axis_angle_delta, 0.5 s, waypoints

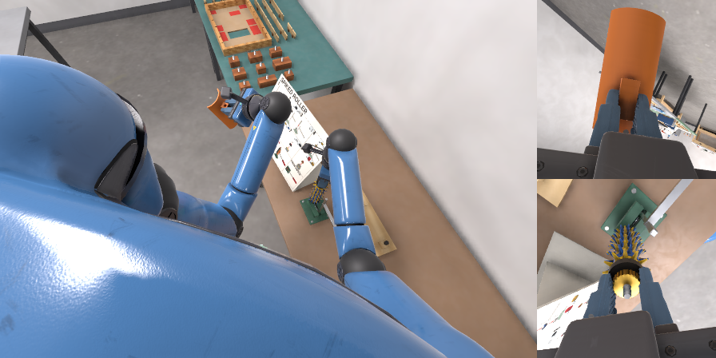R 501 57 1009, 0 0 -100, -99 -16 0, 28. L 470 408 1200, 14 82 -56, -95 -5 -32, 17. Base. Camera 84 33 1747, 39 23 -89, 51 -86 0

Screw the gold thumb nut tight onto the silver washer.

right position: 0.0 0.0 0.0; rotation: 0.08 0.71 0.70 0.2; gripper: 4.4
left position: 0.0 0.0 0.0; gripper: 1.0
base: 0.0 0.0 0.0
